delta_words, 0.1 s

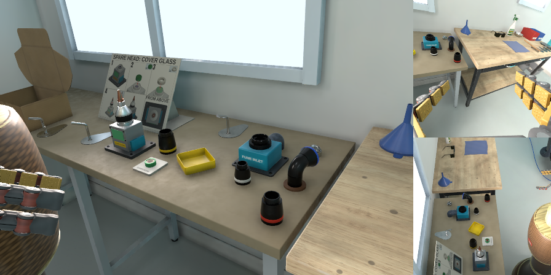R -200 223 334, 85 45 27, 43 -29 -86, 132. Base. Camera 515, -4 43 90, 100 8 0

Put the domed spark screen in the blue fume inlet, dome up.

R right 0 tipaway 0 B496479500
